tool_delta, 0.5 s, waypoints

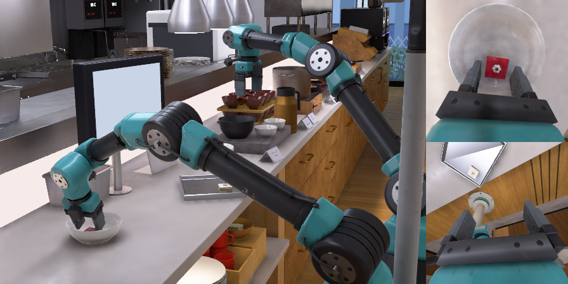R 121 313 2116, 0 100 0, 58 0 81, 94. L -359 613 1624, 15 91 38, 93 0 -36, 56. Camera 666, 0 23 97, 100 2 0

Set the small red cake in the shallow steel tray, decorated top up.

R500500500 L500500526
